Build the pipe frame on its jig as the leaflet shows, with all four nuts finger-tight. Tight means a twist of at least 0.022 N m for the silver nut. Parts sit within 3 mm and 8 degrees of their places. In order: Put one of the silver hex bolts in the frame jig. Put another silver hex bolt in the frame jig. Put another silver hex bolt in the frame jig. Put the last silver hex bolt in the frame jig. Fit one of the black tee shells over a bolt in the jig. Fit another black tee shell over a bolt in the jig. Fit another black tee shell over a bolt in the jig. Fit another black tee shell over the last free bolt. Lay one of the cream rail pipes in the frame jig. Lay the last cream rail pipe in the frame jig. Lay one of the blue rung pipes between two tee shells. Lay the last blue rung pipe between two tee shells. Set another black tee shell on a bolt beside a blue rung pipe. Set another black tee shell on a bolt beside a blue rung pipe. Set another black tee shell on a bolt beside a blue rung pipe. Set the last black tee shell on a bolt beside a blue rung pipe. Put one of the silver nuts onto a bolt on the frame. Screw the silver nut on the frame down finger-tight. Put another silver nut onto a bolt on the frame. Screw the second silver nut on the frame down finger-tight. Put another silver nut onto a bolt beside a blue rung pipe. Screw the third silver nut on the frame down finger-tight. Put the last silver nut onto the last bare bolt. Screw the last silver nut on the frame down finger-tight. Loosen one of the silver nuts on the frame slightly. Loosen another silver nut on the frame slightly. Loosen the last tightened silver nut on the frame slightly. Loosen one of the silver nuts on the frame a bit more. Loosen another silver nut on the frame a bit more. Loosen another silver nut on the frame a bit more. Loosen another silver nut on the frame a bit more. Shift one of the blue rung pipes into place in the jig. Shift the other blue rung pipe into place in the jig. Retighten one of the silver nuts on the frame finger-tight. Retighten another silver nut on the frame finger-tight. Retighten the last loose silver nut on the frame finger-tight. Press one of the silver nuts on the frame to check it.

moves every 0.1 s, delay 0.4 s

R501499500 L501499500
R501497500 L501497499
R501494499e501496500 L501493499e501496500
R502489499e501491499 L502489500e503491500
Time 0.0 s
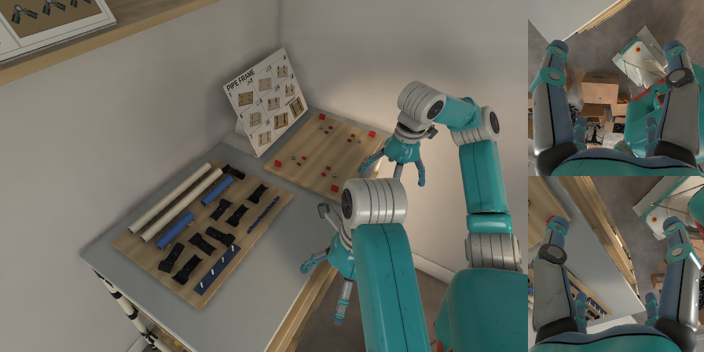C545 R580641391500600500472500404126t500427623i572500623m500572623r428500623e636622420 L537636318500600500528500596126t500573623i573500623m500427623r427500623e547617255

R502485499e502487499 L502486500e504487500
R502482500e502484499 L502483499500500501500e504484500
R501479499500500501500e501482499 L501479499e505481500
R501476499e500480499 L502475500e507479502
R501473500e499478498 L502472500e509478504
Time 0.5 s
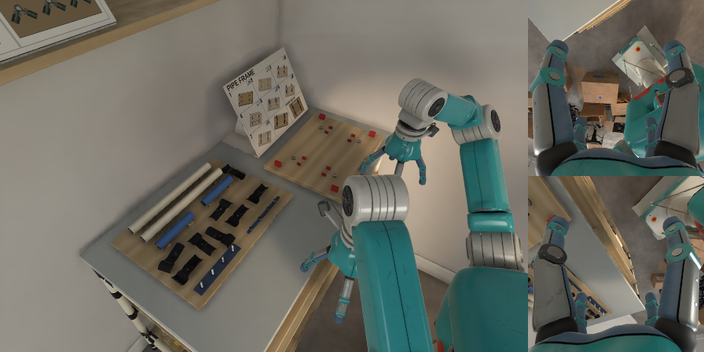C545 R580638391500600500472500404126t500427623i572500623m500572623r428500623e637619419 L537633318500600500528500596126t500573623i573500623m500427623r427500623e549613255

R501476500e499479498 L501475500e507479502
R501478500e500480499 L500478500e505480501
R501478500e501479499 L500479500e504480500
R501476499e501478498 L501477499e505479501
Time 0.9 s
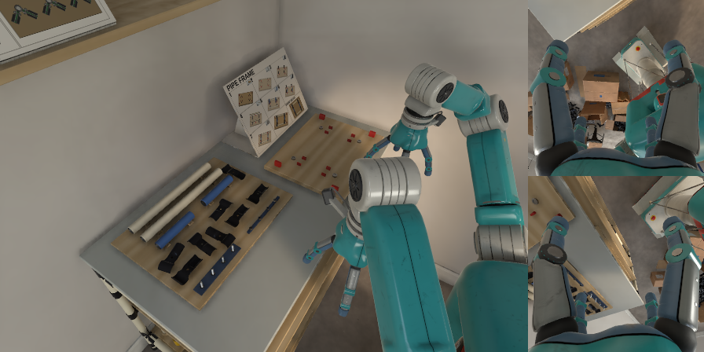C545 R580629391499600500472500404126t500427623i572500623m500572623r428500623e637610419 L538624318499600500528500596126t500573623i573500623m500427623r427500623e552604256

R501478499e500479499 L501478499e504480501
R501479500e500480499 L501478500e504480501
R500478500e500479499 L501477500e505479502
R500478500e500479499 L501478500e504480501
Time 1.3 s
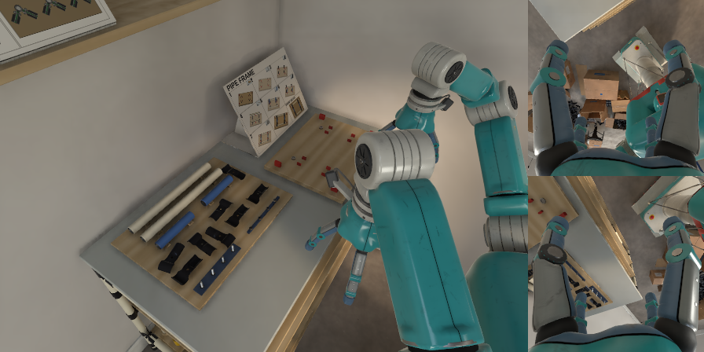C545 R580619391499600500472500404126t500427623i572500623m500572623r428500623e637601418 L537614318499600500528500596126t500573623i573500623m500427623r427500623e554595257

R501478500e500479499 L500478500e504480501
R501479500e501479499 L500479500e503480501
R501477500e500479499 L501477500e504479501
R501478499e500479499 L501478499e503480501
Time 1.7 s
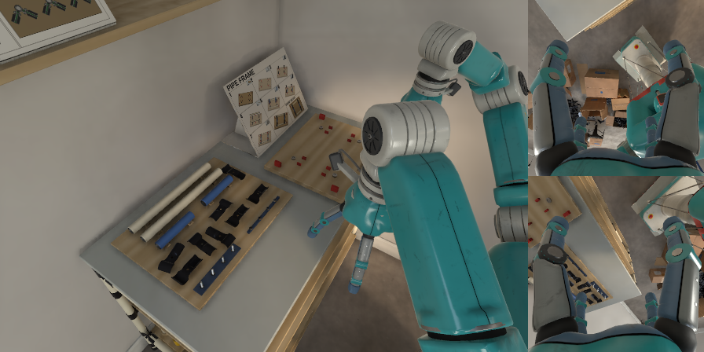C545 R580610391499600500472500404126t500427623i572500623m500572623r428500623e637591418 L538605318499600500528500596126t500573623i573500623m500427623r427500623e556586257

R501479499e500480499 L501479499e502481500
R501478500e499480499 L501479500e504480502
R500478500e499480499 L500478500e504480502
R501480500e500480500 L501479500e502481501
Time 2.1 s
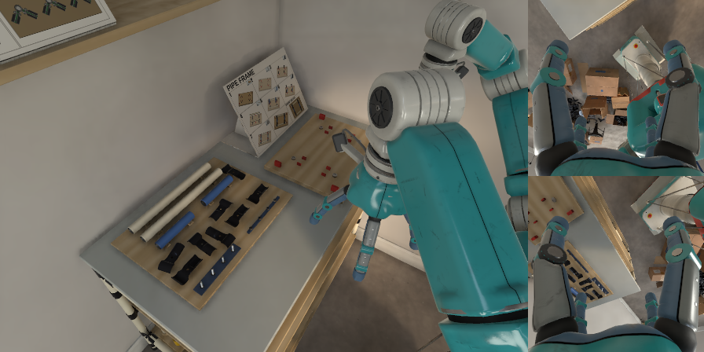C545 R580600391499600500472500404126t500427623i572500623m500572623r428500623e638582417 L537596318499600500528500596126t500573623i573500623m500427623r427500623e557576258

R501479500e500480499 L500479500e502481501
R500478500e499479499 L500478500e503479501
R500478500e499479499 L501478500e503479501
R501478499e500480499 L501478499e502480501
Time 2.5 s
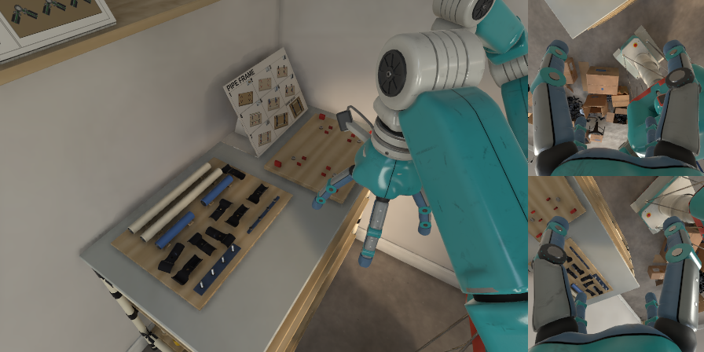C545 R580592391499600500472500404126t500427623i572500623m500572623r428500623e638573417 L537587318499600500528500596126t500573623i573500623m500427623r427500623e559568259

R501479499e500480499 L501479499e502481501
R501480500e499481500 L501480500e502482501
R501481500e499482500 L501481500e500482501
R501481500e500481500 L501480500e500482501
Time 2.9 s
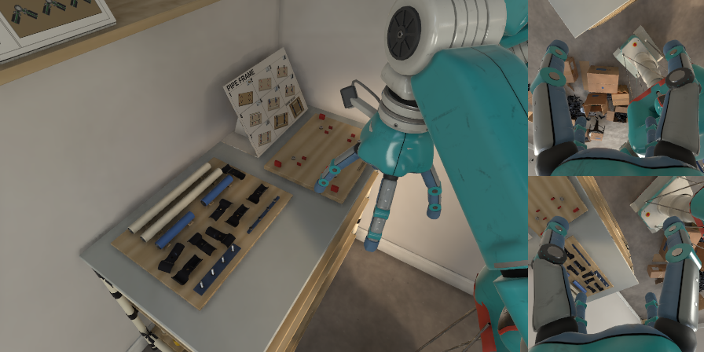C545 R580583391499600500472500404126t500427623i572500623m500572623r428500623e638564417 L537578318499600500528500596126t500573623i573500623m500427623r427500623e560559259

R501479500e500480499 L500479500500500499500e501481501
R501478499500500499500e499479499 L500478500e501480501
R500479500e499479500 L501479500e499479499
R500482500e501480501 L501482499e497480496
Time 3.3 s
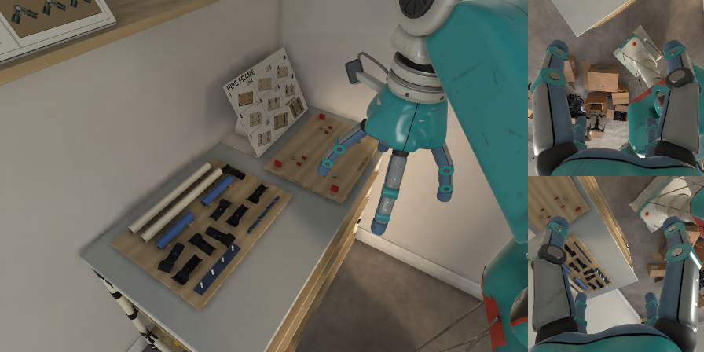C545 R580575391499600500472500404126t500427623i572500623m500572623r428500623e638556417 L537570318499600500528500596126t500573623i573500623m500427623r427500623e560551259

R501486499e502484501 L500485499e497483496
R501489499e501490500 L501489499e499489498
R501493500e500495500 L501493500e500495500
Le501499501
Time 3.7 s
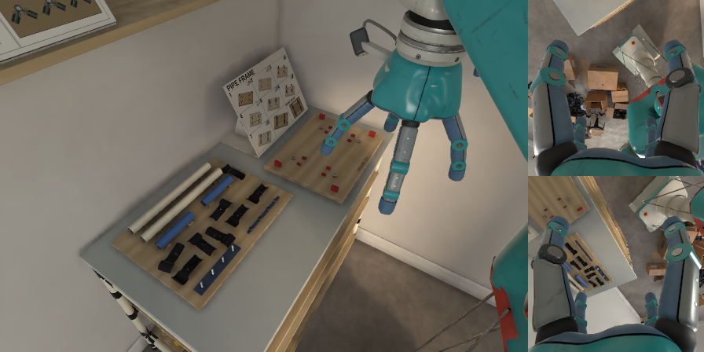C545 R580566392500600500472500404126t500427623i572500623m500572623r428500623e638547417 L537562318500600500528500596126t500573623i573500623m500427623r427500623e560542259

L501498500
hold
hold
hold
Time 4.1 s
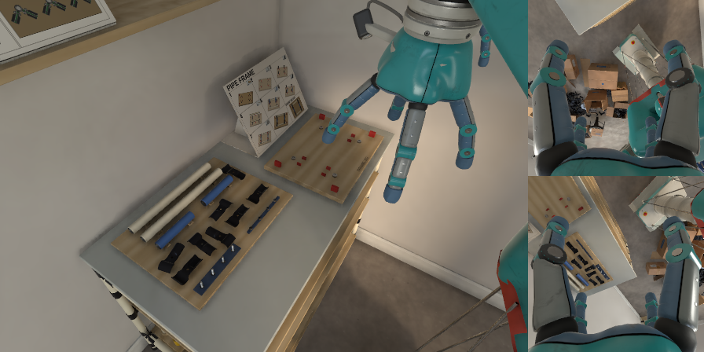C545 R580563391500600500472500404126t500427623i572500623m500572623r428500623e638544417 L537558318500600500528500596126t500573623i573500623m500427623r427500623e560539259

B508500498
B522500494
B535500489
B546499485
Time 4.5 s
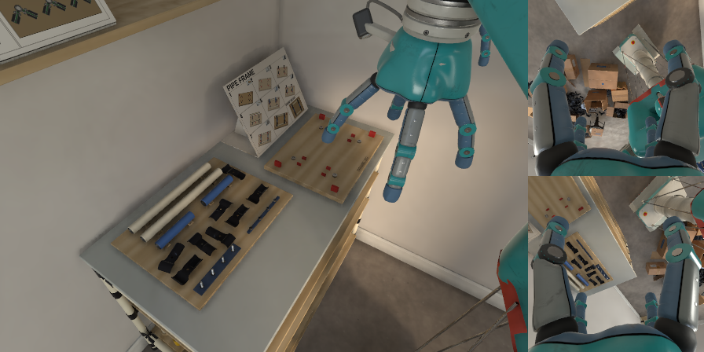C545 R580563391500600500472500404126t500427623i572500623m500572623r428500623e638544417 L537558318500600500528500596126t500573623i573500623m500427623r427500623e560539259

B551499482
B551499483
B545498489
B534498494
